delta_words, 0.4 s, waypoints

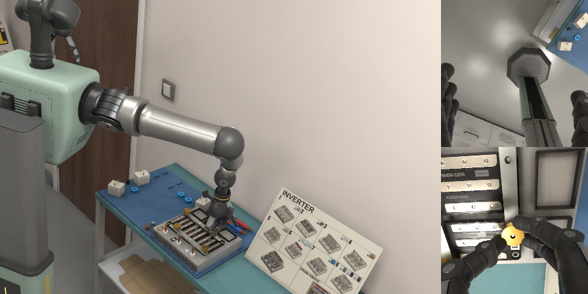R 144 1151 1419, 0 100 -1, 69 1 73, 14, tips 0 -17 144, 23 7 145, 0 14 146, -23 89 140. L -524 692 1795, 0 100 0, 94 0 -33, 126, tips 0 76 145, 23 -74 147, 0 -74 147, -23 -74 147. Base. Camera 1239, 7 49 87, 99 -14 0

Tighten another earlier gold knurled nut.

R left 2 up 1 near 2 cw 16 close 13t500521490i500484492m500481492r500499501 L right 0 tipaway 0 B500500500
